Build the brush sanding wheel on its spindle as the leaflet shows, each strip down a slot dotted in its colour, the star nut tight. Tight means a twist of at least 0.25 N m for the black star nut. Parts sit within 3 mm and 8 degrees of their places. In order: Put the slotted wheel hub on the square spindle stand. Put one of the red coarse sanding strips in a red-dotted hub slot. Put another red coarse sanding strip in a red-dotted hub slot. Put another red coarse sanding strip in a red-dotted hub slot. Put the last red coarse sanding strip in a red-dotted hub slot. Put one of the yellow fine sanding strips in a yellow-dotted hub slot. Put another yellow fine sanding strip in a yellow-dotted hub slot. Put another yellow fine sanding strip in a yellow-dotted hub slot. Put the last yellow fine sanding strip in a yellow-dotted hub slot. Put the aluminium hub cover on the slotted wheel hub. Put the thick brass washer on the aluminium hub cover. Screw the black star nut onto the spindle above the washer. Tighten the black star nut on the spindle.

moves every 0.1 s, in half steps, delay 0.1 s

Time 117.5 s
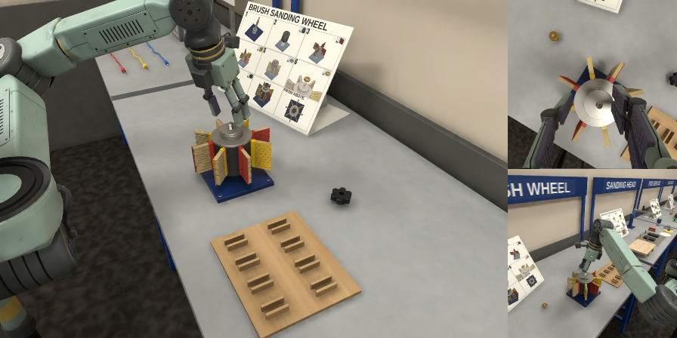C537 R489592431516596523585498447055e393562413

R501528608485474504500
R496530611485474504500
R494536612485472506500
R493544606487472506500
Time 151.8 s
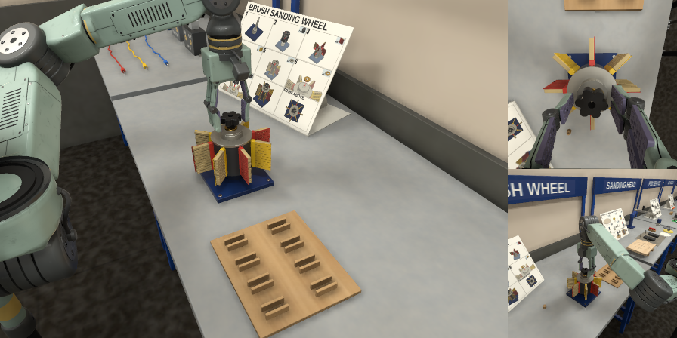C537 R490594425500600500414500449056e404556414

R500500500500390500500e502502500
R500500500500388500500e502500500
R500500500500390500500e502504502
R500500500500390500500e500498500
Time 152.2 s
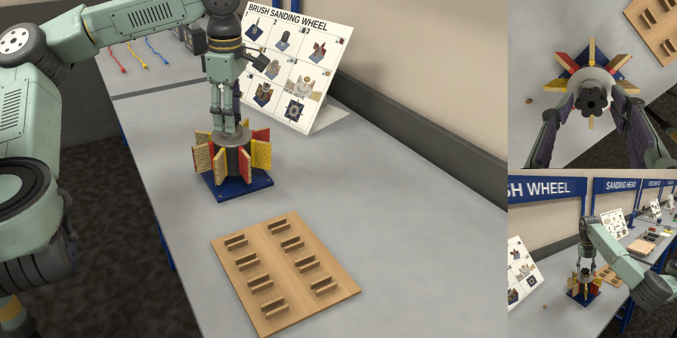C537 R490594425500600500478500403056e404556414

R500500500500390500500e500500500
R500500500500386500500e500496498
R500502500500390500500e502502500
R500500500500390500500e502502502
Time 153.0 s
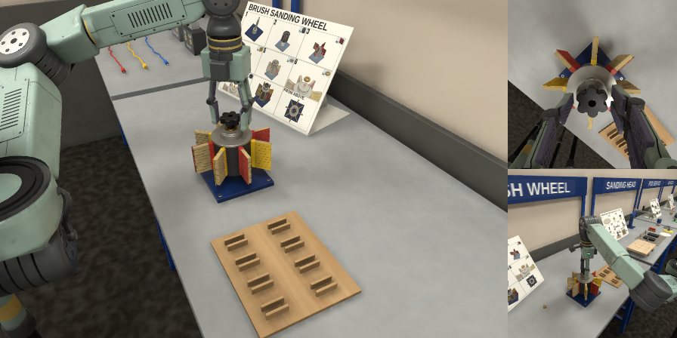C537 R490594425500600500598500481056e404557414

R500500502500386500500e502500500
R500498500500388500500e502502500
R500498500500396500500e502506502
R500500500500432500500
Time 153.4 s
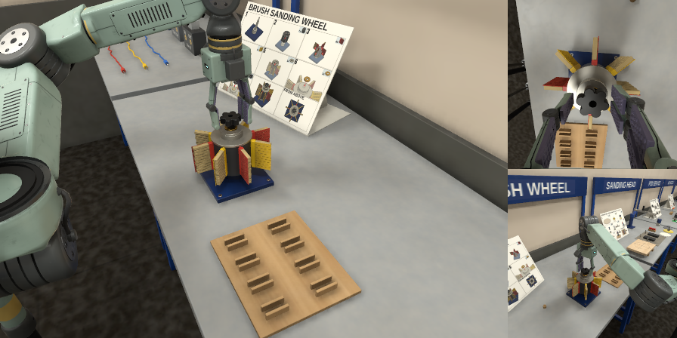C537 R490594425500600500582500557056e404557414

R500500500500474500500
hold
R500500500500500500468
hold
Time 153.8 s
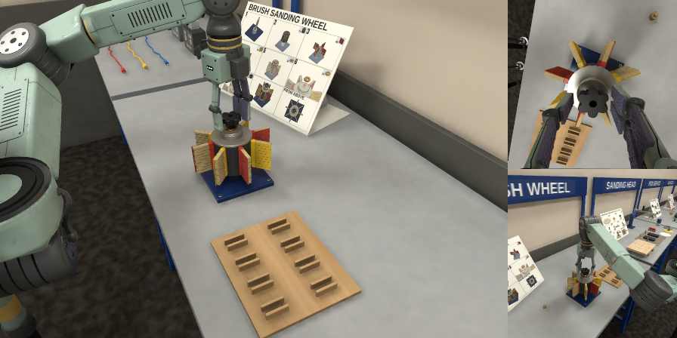C537 R490594425500600500569500573056e404556414

hold
hold
hold
hold
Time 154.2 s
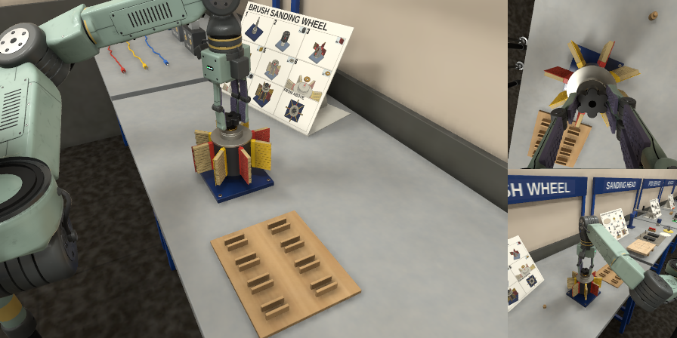C537 R490594425500600500569500573041e404556414

hold
hold
R498500500498508500500
R498500500498546500500
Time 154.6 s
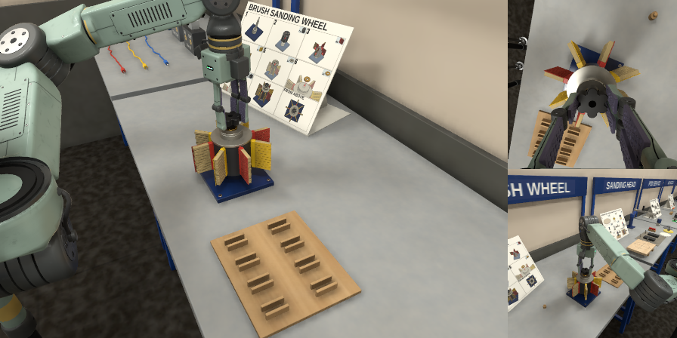C537 R490594425500600500569500573040e404556414

R498500500500586500500
R498500498500606500500e506522511
R498500498500610502500e505514507
R498500498500612502500e500498500
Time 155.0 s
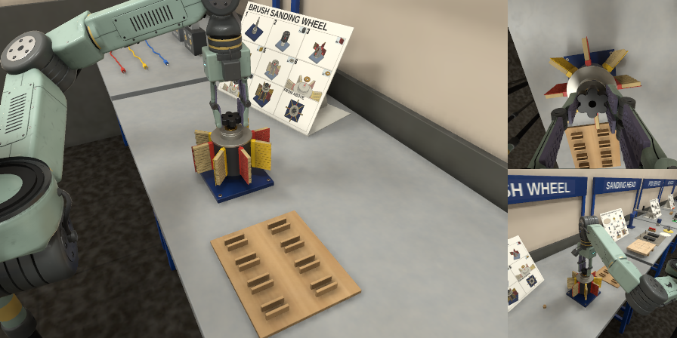C537 R490594425500600500598500521040e404561416

R498502498500614502500e502504502
R498500498500612502500e500494498
R498500498500614502500e502502500
R500500500500612502500e500494498
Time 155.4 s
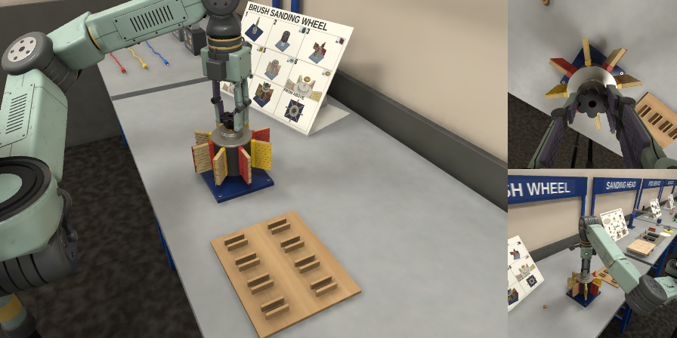C537 R490594425500600500583500444040e405561416

R500502500500612500500e502504502
R500502500500612500500e500494498
R500500498500612500500e502502500
R500500498502612500500e500496498
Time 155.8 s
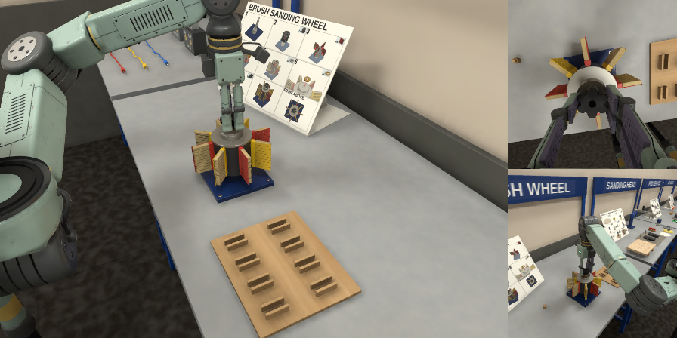C537 R490594425500600500517500401040e405561416

R500502498502614500500e502504502
R500502498502612500500e498494498
R500502498502612500500e500500500
R500502498500610500500e498496498
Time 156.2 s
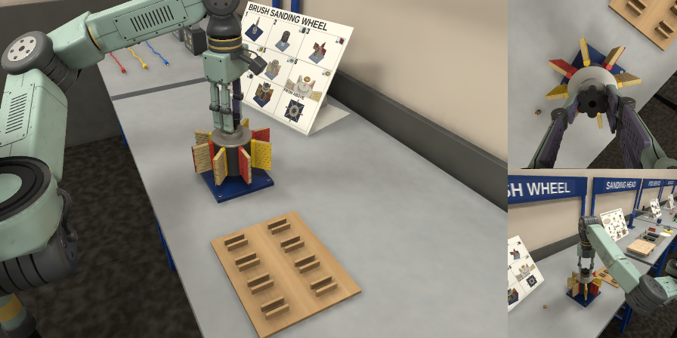C537 R490594425500600500440500420040e405561416

R500502498500612500500e500506502
R498502498500612500500e496496497
R498502498500612500500
R499502496500610500500e496500499
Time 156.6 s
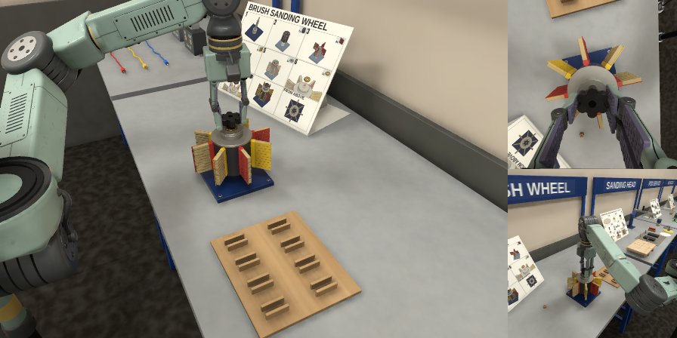C537 R490594425500600500401500488040e405561416

R500502498500610498500e498502500
R500502498500612498500e496496497
R500502498500614500500e500506502
R500502498500614500500
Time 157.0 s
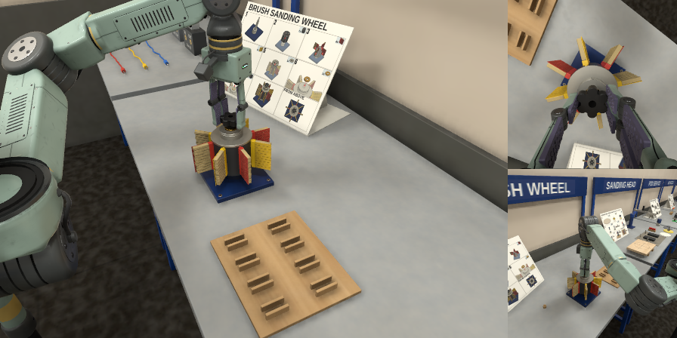C537 R490594425500600500422500563040e405561416

R500502498500604500500
R498502498500568500500
hold
hold
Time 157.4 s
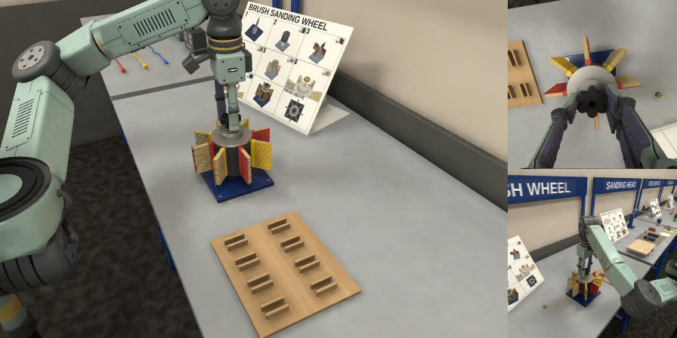C537 R490594425500600500471500596040e406566418

R500502498498500500500
hold
hold
R498502498500500500516
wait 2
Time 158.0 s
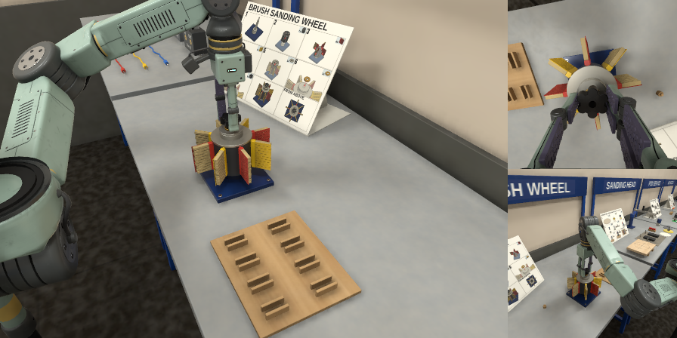C537 R490594425500600501472499596043e406566418

hold
hold
hold
R500500500500492500500
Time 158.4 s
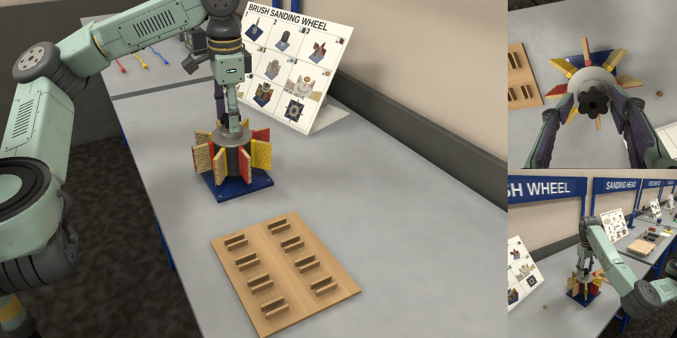C537 R490595425500600500472500596056e406566418

R502500500500454500500
R502500500500414500500e488468486
R500498500500394498500
R498498500500390498500
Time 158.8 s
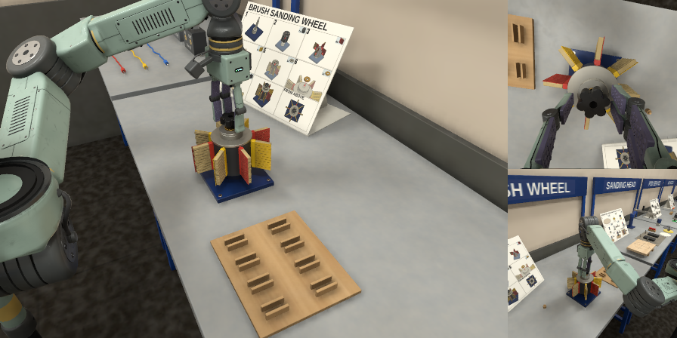C537 R490595425500600500435500576056e405563417

R498498500500390500500
R500500500498388500500e495482491
R500500500500390498500e498500500
R500502500500388500500e500504502
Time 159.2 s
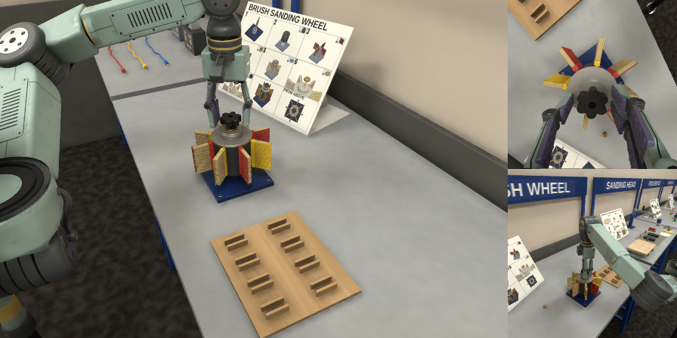C537 R490594425500600500400500507056e403556414

R500500500500390500500e502498500
R502498498500390500500e502498500
R500498500500388500500e500498498
R500500500500388500500e500500500
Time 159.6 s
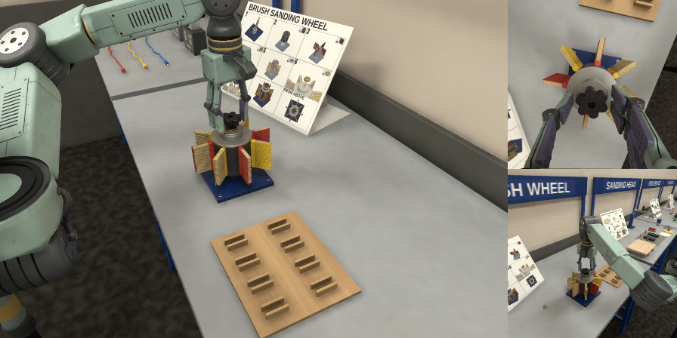C537 R490594425500600500426500433056e404556414

R500500502500388500500e502504502
R500500502500388500500e500500500
R500500500500390500500e500504502
R498500500500388500500e496496497
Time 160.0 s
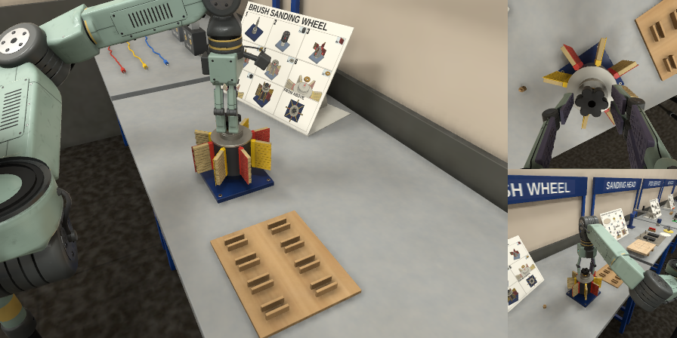C537 R490594425500600500497500400056e404557414

R500500500500388500500e498500500
R500500500500388500500e498496498
R500500500500388500500e500502500
R500500500500388500500e500502500
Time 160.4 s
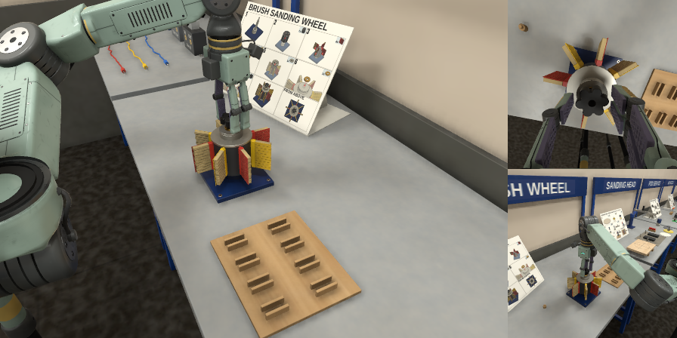C537 R490594425500600500570500429056e404556414

R500500500500388500500e501508504
R502500500500390500500e500498500
R500500500500390500500e500500500
R500500500500388500500e500496498
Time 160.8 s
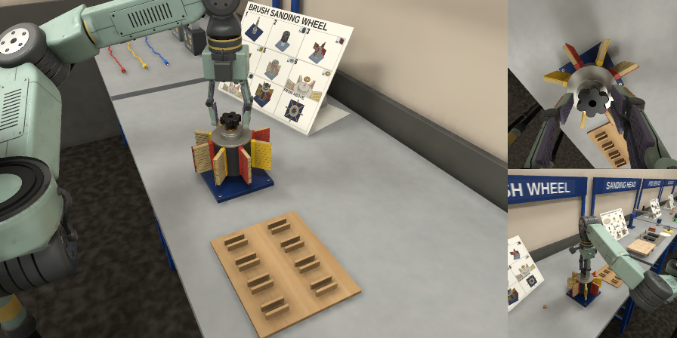C537 R490594425500600500600500501056e404557414

R500500500500390500500e502500500
R500502500500398500500e502504502
R500502500500434500500
R500500500500474500500e502504502
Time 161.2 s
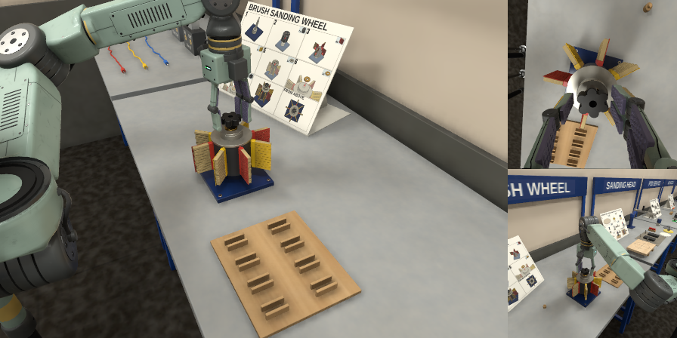C537 R490594425500600500572500569056e403557414

hold
R500500500500500500468
hold
hold
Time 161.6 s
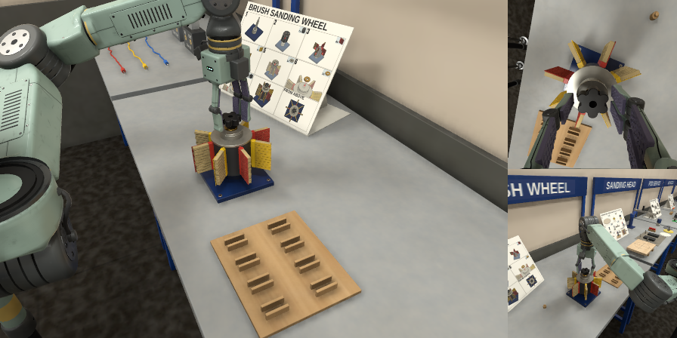C537 R490594425500600500568500573054e404557414

hold
hold
R500500498
hold
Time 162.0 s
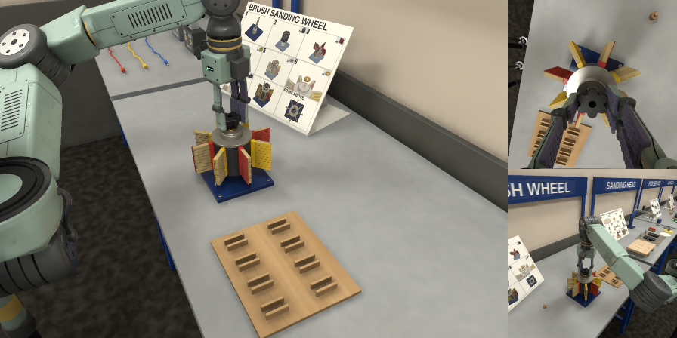C537 R490594425500600500568500573041e404557414

hold
R500500498500508500500
R500500498500546500500
R500500498500588500500
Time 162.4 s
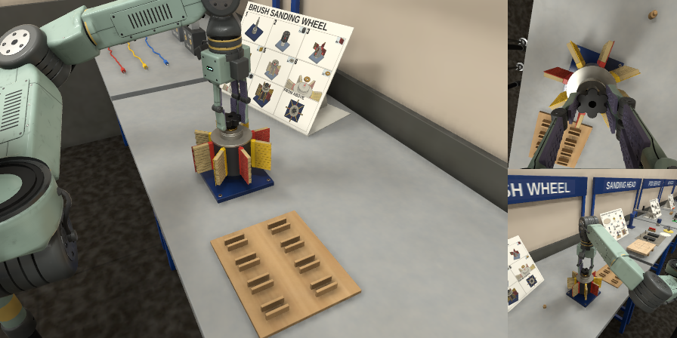C537 R490594425500600500572500569040e404557414

R500500498500608500500e508522511
R500500498500616502500e505512507
R500500498500614502500e502500500
R500500498500616500500e502500500
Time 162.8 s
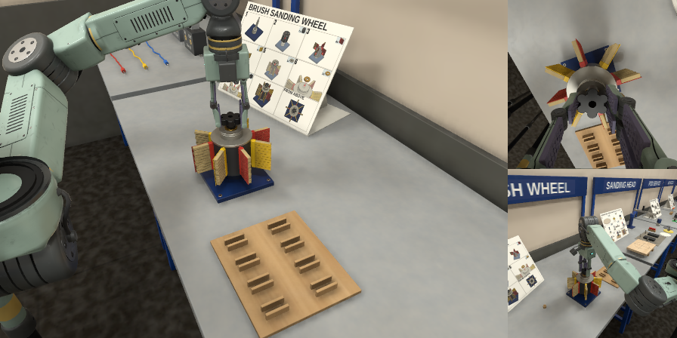C537 R490594425500600500600500501040e405562416

R500500498500616502500e502496498
R500500498500614502500e502500500
R500500498500614500500e500498500
R500500498500614500500e502500500
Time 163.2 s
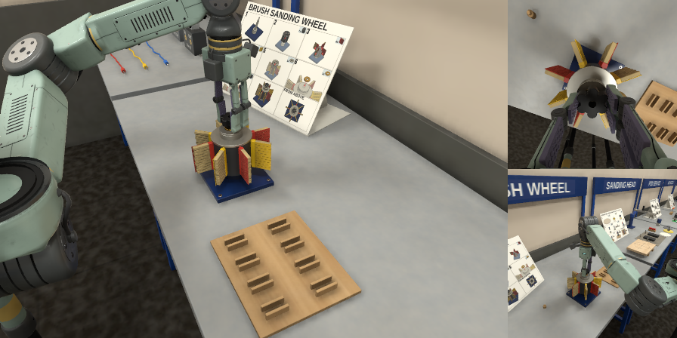C537 R490594425500600500570500428040e405562416

R500500498500616500500e500500500
R500500498500612500500e502502500
R500500498500614500500e498494498
R500500498500616500500e500500500
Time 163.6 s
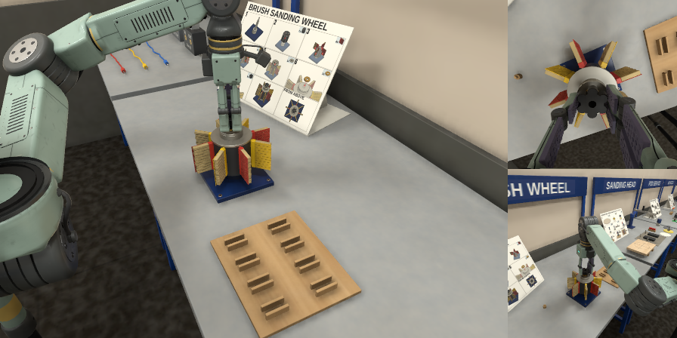C537 R490594425500600500496500400040e405562416

R498500498500616500500e498498500
R499500496500614500500e498500500
R499500496500614500500e498500500
R499500496500614500500e500506502
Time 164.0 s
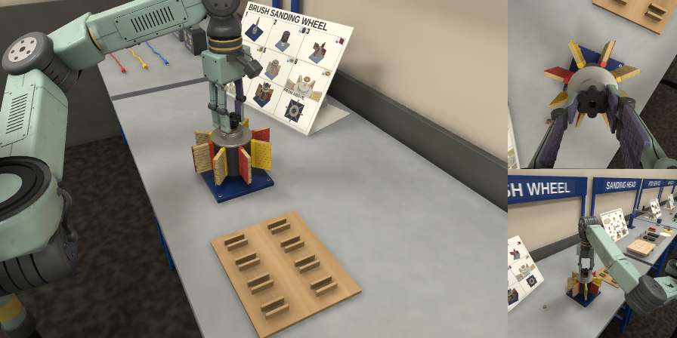C537 R490595425500600500424500435040e405561416

R498500498500614500500e498500500
R498500498500614500500e498502500
R500500498500614500500e496498497
R500500498500614500500e498502500
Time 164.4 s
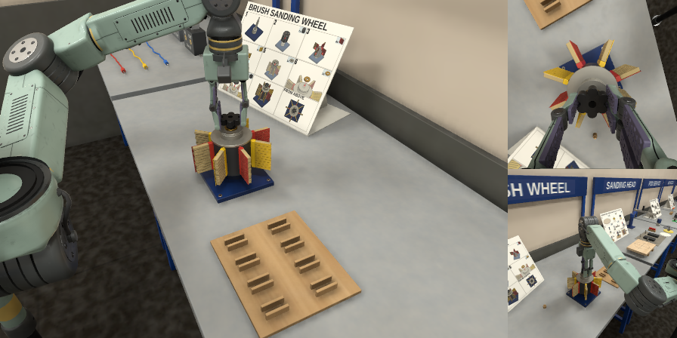C537 R490595425500600500400500510040e405562416

R500500498500616500500e496498499
R500500498500610500500e498500500
R500500498500568500500
R500500498500528500500
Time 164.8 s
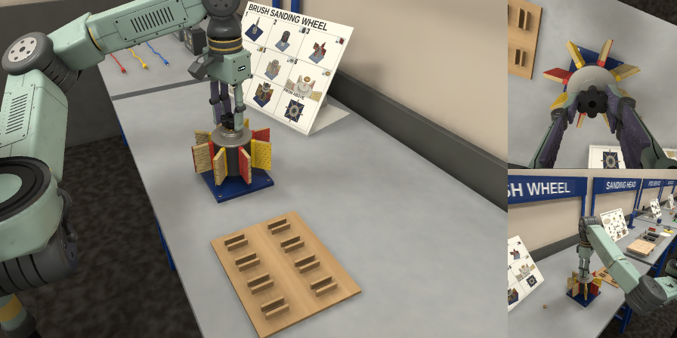C537 R490595425500600500435500576040e405561416

hold
hold
R500500498500504500516
hold
hold
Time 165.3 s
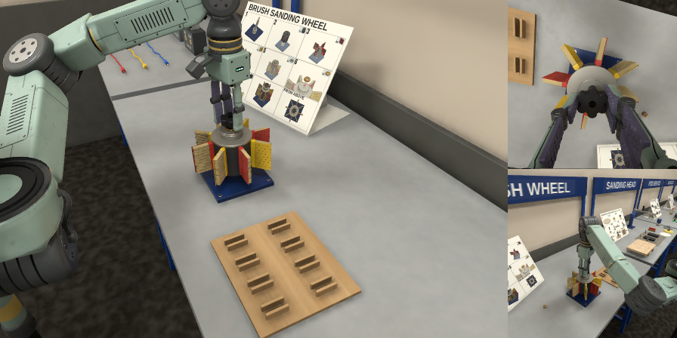C537 R490595425500600500438500579041e405562416

hold
hold
hold
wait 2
R500486500
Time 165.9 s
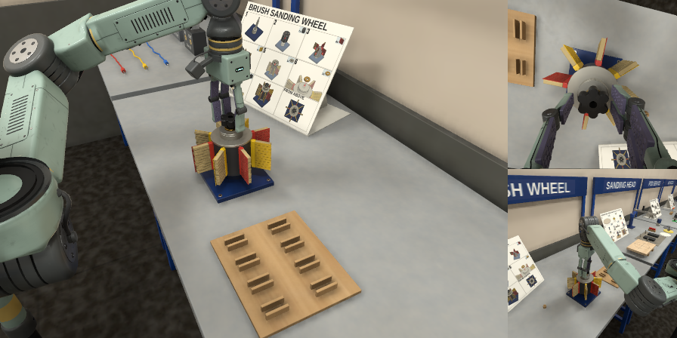C537 R490595425500600500439500579056e405562417

R498468500500500498500
R496442497507500495500
R491428490514500490500
R480432472521500485500
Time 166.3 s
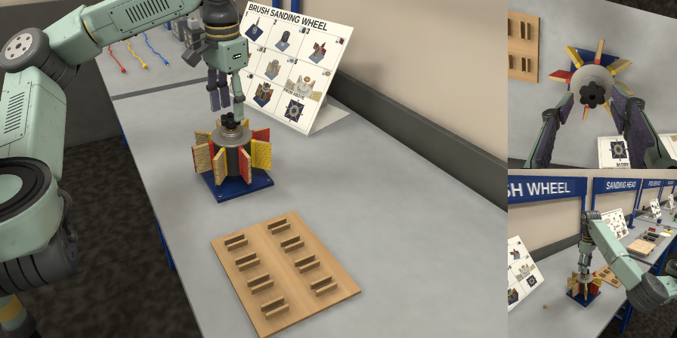C537 R490586424502600503439499579056e405559415

R470446459525500482500
R462464449528500480500e435502477
R461478451525500482500
R468486460516500486500
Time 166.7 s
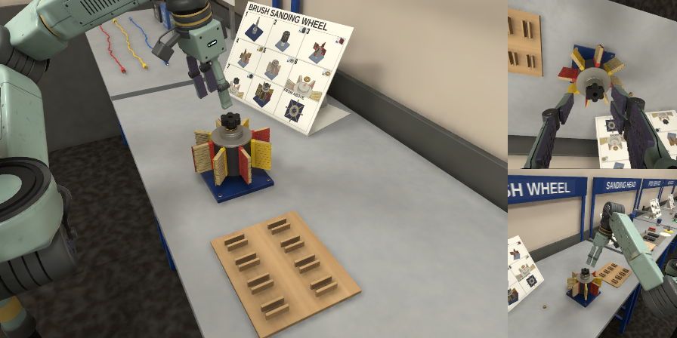C537 R483576416516596522439492579056e394555410

R479490470509500493500
R490496484
hold
R500500500
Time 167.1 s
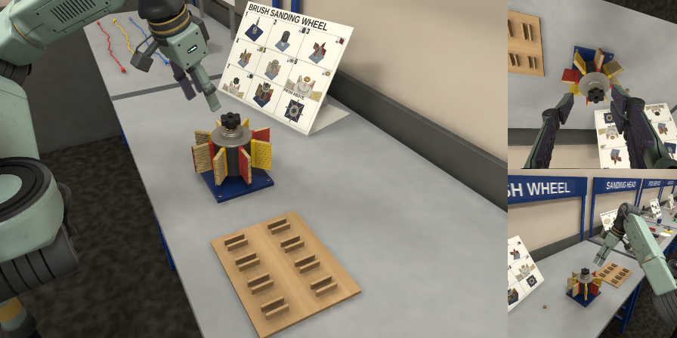C537 R479574410520594528438490578056e387557408

hold
hold
hold
hold
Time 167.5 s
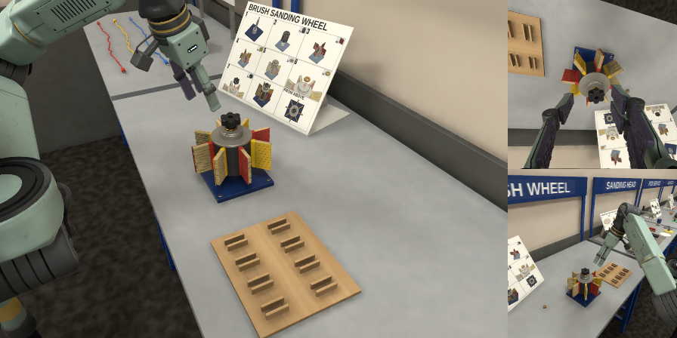C537 R479574410520594528438490578056e387557408

hold
hold
hold
hold
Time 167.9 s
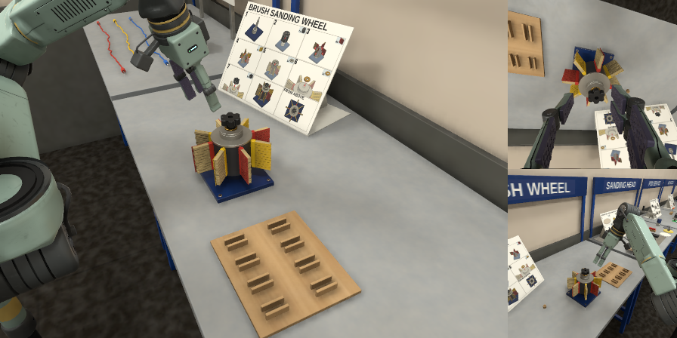C537 R479574410520594528438490578056e387557408

done
